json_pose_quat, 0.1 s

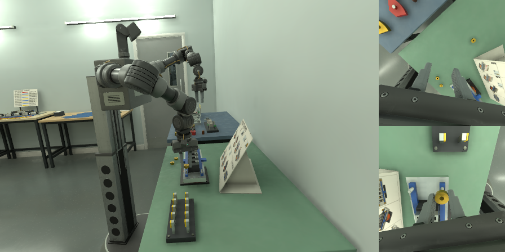R 450 -347 143, 0 0 -100, -92 -39 0, 26. L 451 271 361, 0 0 -100, 75 -66 0, 42. Base. Camera 645 -1278 552, -17 96 -23, 98 16 -6
{"right": {"position": [0.450, -0.347, 0.143], "rotation": [0.000, -0.832, 0.554, 0.002], "gripper": 0.026}, "left": {"position": [0.451, 0.271, 0.361], "rotation": [0.001, 0.911, 0.412, 0.002], "gripper": 0.042}, "base": [0.000, 0.000, 0.000]}

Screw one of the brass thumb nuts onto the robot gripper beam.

{"right": {"position": [0.449, -0.346, 0.138], "rotation": [0.000, -0.832, 0.554, 0.001], "gripper": 0.001}, "left": {"position": [0.451, 0.272, 0.361]}}
